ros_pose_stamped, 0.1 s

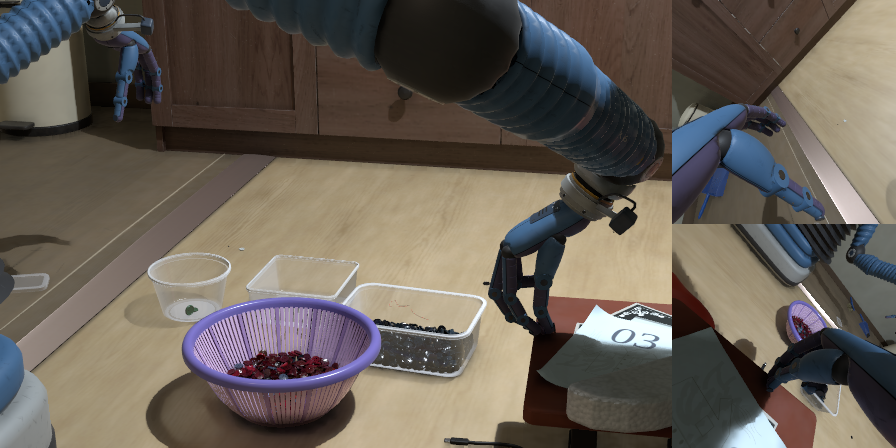R 406 -779 198, 0 -6 -100, -6 100 -6, 4, tips 15 33 144, 22 47 143, 6 57 142, -9 32 71. L 875 -29 313, -1 0 -100, -100 0 1, 116, tips 15 27 139, 23 -111 142, 6 -111 142, -11 -112 137. Camera -838 -897 781, 90 27 -35, 28 -96 -2
right_pose: {position: {x: 0.4056, y: -0.7791, z: 0.1977}, orientation: {x: 0.029, y: -0.999, z: 0.032, w: 0.003}}
right_gripper: {position: 0.0041}
right_thumb: {thumb_x: 0.0147, thumb_y: 0.0330, thumb_z: 0.1437}
right_index: {index_x: 0.0224, index_y: 0.0475, index_z: 0.1426}
right_middle: {middle_x: 0.0058, middle_y: 0.0569, middle_z: 0.1421}
right_ring: {ring_x: -0.0087, ring_y: 0.0316, ring_z: 0.0706}
left_pose: {position: {x: 0.8747, y: -0.0294, z: 0.3125}, orientation: {x: 0.707, y: -0.708, z: -0.003, w: 0.001}}
left_gripper: {position: 0.1162}
left_thumb: {thumb_x: 0.0151, thumb_y: 0.0268, thumb_z: 0.1388}
left_index: {index_x: 0.0230, index_y: -0.1108, index_z: 0.1422}
left_middle: {middle_x: 0.0060, middle_y: -0.1108, middle_z: 0.1421}
left_ring: {ring_x: -0.0105, ring_y: -0.1115, ring_z: 0.1374}

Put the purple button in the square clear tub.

right_pose: {position: {x: 0.4057, y: -0.7787, z: 0.2072}, orientation: {x: 0.029, y: -0.999, z: 0.032, w: 0.003}}
right_gripper: {position: 0.0004}
right_thumb: {thumb_x: 0.0159, thumb_y: 0.0344, thumb_z: 0.1433}
right_index: {index_x: 0.0212, index_y: 0.0417, index_z: 0.1402}
right_middle: {middle_x: 0.0059, middle_y: 0.0567, middle_z: 0.1421}
right_ring: {ring_x: -0.0087, ring_y: 0.0316, ring_z: 0.0707}
